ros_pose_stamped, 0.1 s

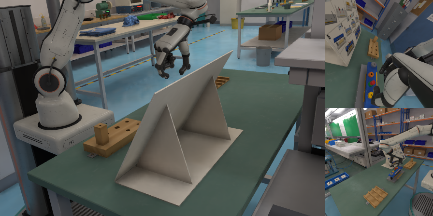R 424 297 132, -1 2 -100, -34 -94 -1, 30, tips 22 31 159, 22 103 161, 9 61 105, -14 57 94, -31 56 84. Base. Camera 1080 -646 465, -57 73 -37, 81 59 -7
pose: {position: {x: 0.4240, y: 0.2969, z: 0.1321}, orientation: {x: -0.985, y: 0.171, z: 0.007, w: 0.009}}
gripper: {position: 0.0296}
thumb: {thumb_x: 0.0218, thumb_y: 0.0312, thumb_z: 0.1589}
index: {index_x: 0.0224, index_y: 0.1027, index_z: 0.1608}
middle: {middle_x: 0.0090, middle_y: 0.0614, middle_z: 0.1048}
ring: {ring_x: -0.0139, ring_y: 0.0571, ring_z: 0.0938}
little: {little_x: -0.0306, little_y: 0.0558, little_z: 0.0840}
base: {forward: 0.0000, left: 0.0000, turn_left: 0.000}

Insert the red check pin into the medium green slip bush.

pose: {position: {x: 0.4121, y: 0.2887, z: 0.1712}, orientation: {x: -0.985, y: 0.172, z: 0.007, w: 0.007}}
gripper: {position: 0.0359}
thumb: {thumb_x: 0.0204, thumb_y: 0.0274, thumb_z: 0.1640}
index: {index_x: 0.0213, index_y: 0.1069, index_z: 0.1665}
middle: {middle_x: 0.0090, middle_y: 0.0614, middle_z: 0.1049}
ring: {ring_x: -0.0140, ring_y: 0.0571, ring_z: 0.0938}
little: {little_x: -0.0304, little_y: 0.0558, little_z: 0.0843}
base: {forward: 0.0000, left: 0.0001, turn_left: 0.000}
